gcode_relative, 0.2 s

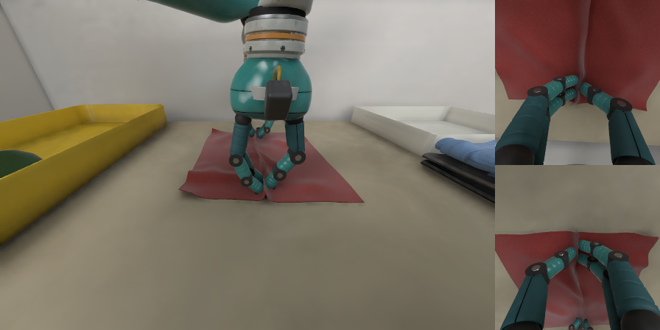R 397 -23 18, 1 2 -100, -1 100 2, 0, tips 0 -10 147, 12 9 147, -12 5 148. L 621 -23 18, 1 -2 -100, 0 100 -2, 2, tips 0 11 146, 12 -7 147, -12 -8 147. Base. Head 0 29. Camera 186 0 155, 88 0 -48, 0 -100 0

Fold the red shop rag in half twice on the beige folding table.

T1 G91 G1 X0.0 Y0.0 Z0.0 A0.0 B0.0 C0.0 S0.0
T1 M100 (thumb) 0.0 -1.7 0.2
T1 M100 (index) 0.0 -2.4 0.1
T1 M100 (middle) 0.0 2.1 0.1
T2 G91 G1 X0.0 Y0.0 Z0.0 A0.0 B0.0 C0.0 S0.0
T2 M100 (thumb) 0.0 -2.7 0.3
T2 M100 (index) 0.0 3.2 0.2
T2 M100 (middle) 0.0 4.1 0.2
